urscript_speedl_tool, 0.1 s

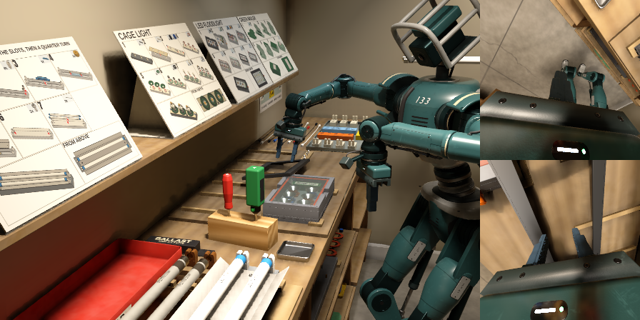R 157 577 1954, -18 98 0, -92 -17 36, 47. L 333 534 1328, 1 100 0, -19 1 98, 0. Base. Camera 675, -1 29 96, 100 2 0

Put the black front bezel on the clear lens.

speedl(in_tool([0.002, -0.156, -0.035, 0.22, 0.08, 0.03]), a=5) # right
rq_move(146) # right
speedl(in_tool([-0.001, 0.000, 0.004, 0.00, 0.00, 0.00]), a=5) # left
rq_move(255) # left
set_base([0.000, 0.000, 0.00])
